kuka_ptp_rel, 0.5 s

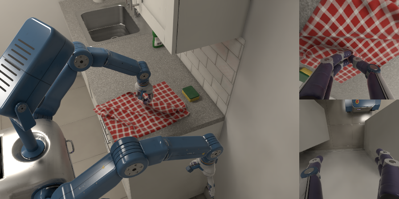R joints 131 0 65 0 -65 -90, 659 -225 1014, 0 0 -100, 0 100 0, 126, tips 0 -75 146, 12 74 147, -12 74 147. L joints 141 8 87 -16 -48 -33, 611 301 1000, 9 11 -99, -78 62 0, 0, tips 0 6 145, 12 -3 147, -12 -4 147. Torso joints 717. Camera 253 -686 2095, 25 65 -72, 93 -38 -2

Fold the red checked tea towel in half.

L: PTP_REL {A1 3.18, A2 2.39, A3 -1.14, A4 -3.56, A5 1.09, A6 14.14}
